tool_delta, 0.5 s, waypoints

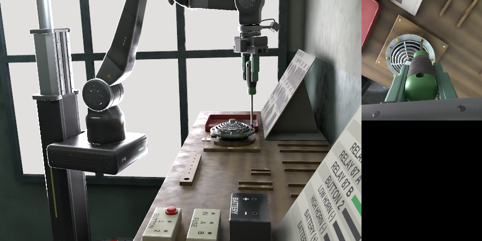R 207 161 1224, 1 100 1, 45 0 -89, 31. Base. Camera 378, -1 23 97, 100 4 0

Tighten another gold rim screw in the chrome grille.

R502501503500498495490 B500500500
